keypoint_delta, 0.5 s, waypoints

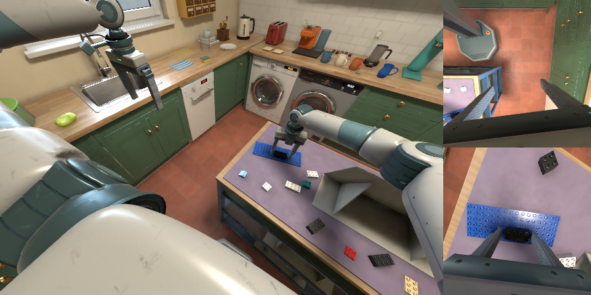R 316 635 471, 0 100 -1, 94 0 -34, 80. L -288 326 496, 0 100 0, -86 0 51, 128. Base. Camera 1530, 0 78 63, 100 0 0

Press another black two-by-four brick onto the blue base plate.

R499471500 L500500500 B500500500
